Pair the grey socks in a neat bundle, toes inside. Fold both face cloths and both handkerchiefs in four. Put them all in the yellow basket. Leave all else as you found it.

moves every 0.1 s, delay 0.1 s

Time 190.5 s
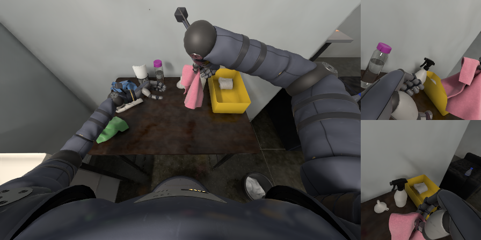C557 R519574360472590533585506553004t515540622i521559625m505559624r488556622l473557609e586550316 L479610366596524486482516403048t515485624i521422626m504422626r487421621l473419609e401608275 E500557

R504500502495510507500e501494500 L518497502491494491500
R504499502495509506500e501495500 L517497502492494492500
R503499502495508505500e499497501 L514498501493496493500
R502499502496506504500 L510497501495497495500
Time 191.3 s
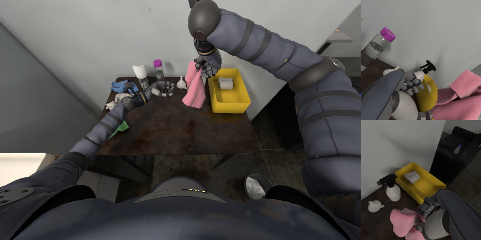C557 R521574362466589530591523534004t515540622i521559625m505559624r488556622l473557609e586548316 L490607367600505494494500400048t515485624i521422626m504422626r487421621l473419609e404610275 E500557

hold
hold
hold
hold
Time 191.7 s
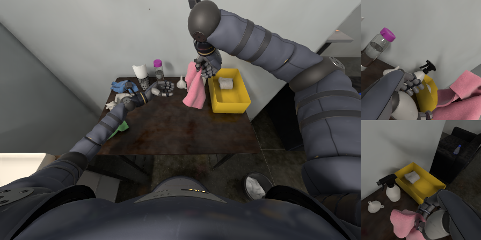C557 R521574362467589530591522534004t515540622i521559625m505559624r488556622l473557609e586548316 L489607367600505494494500400048t515485624i521422626m504422626r487421621l473419609e404610275 E500557

hold
hold
hold
hold
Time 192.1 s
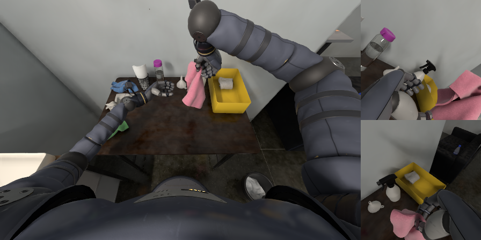C557 R521574362467589530591522534004t515540622i521559625m505559624r488556622l473557609e586548316 L489607367600505494494500400048t515485624i521422626m504422626r487421621l473419609e404610275 E500557

hold
hold
hold
hold
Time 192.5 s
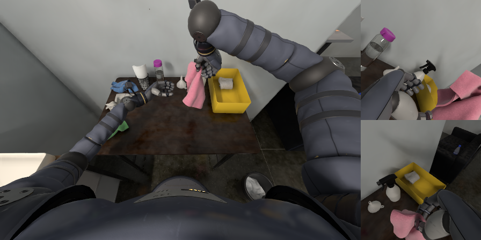C557 R521574362467589530591522534004t515540622i521559625m505559624r488556622l473557609e586548316 L489607367600505494494500400048t515485624i521422626m504422626r487421621l473419609e404610275 E500557

hold
hold
hold
hold
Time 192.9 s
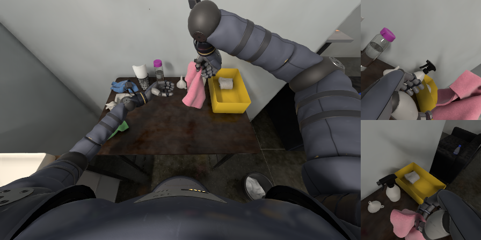C557 R521574362467589530591522534004t515540622i521559625m505559624r488556622l473557609e586548316 L489607367600505494494500400048t515485624i521422626m504422626r487421621l473419609e404610275 E500557

hold
hold
hold
hold
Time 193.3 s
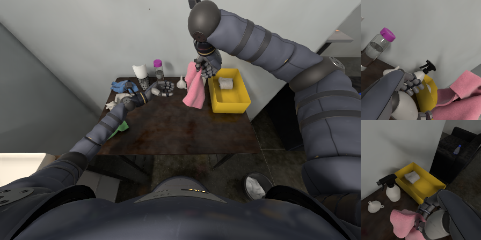C557 R521574362467589530591522534004t515540622i521559625m505559624r488556622l473557609e586548316 L489607367600505494494500400048t515485624i521422626m504422626r487421621l473419609e404610275 E500557

R500499500 L500500500t500499500i500501500m500501500r500501500l500501500
R499498500500497500500e503494499 L500500501500500499500t500497500i500502500r500502500l500502500
R499497500500493500500e508490497 L501501501500500498500t500492499i500504499m500503499
R500496501500489500500e512488495 L502502501500499498500t500498500i500502500m500501500
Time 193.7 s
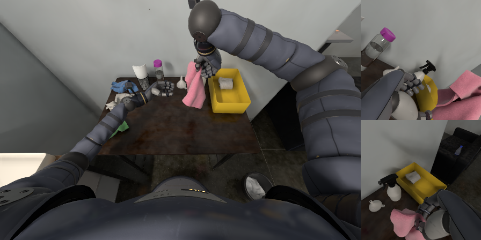C557 R521574362466589529590522537004t515540622i521559625m505559624r488556622l473557609e587548316 L490608368600504494494500400045t515483624i521423626m504423626r487422621l472420609e405611275 E500557

R499495502500486500500e513485494 L502502502500499497500t500501500i500499500
R499494502500484500500e513483493 L502502502500500496500
R498494502500483500500e513489493 L502502502500500496500i500499500
R498494502500482501500 L502502503500500496500
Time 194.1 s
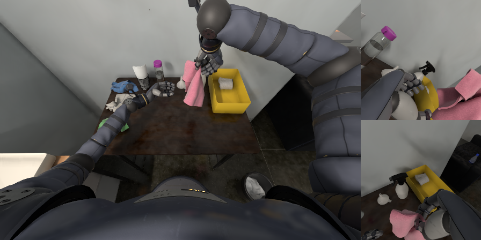C557 R520571362460589520578522559004t516540622i521559625m505559624r488556622l473557609e593540312 L490609369600499495495500400044t515482624i521423625m504424626r487423621l472421609e410614274 E500557

R498494501500482501500 L503501503500500496500
R499494502500482500500 L503502503500500497500
R498494502500482500500 L503502502500500497500
R498494502500483500500 L501502502500499496500
